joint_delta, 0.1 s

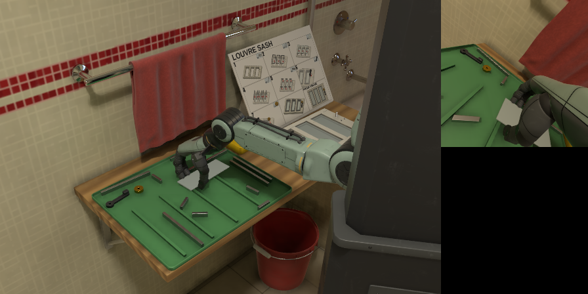R joints -61 5 85 -6 -53 9, 338 476 22, 1 1 -100, 59 81 2, 53, tips 19 22 147, 31 94 150, 9 95 150, -13 49 74. Torso joints 760. Base. Camera -695 205 832, 82 15 -55, 18 -98 0

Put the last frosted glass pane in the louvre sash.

R499493475496521504485t501501501i499491499m500491499r500501497 T499 B500500500
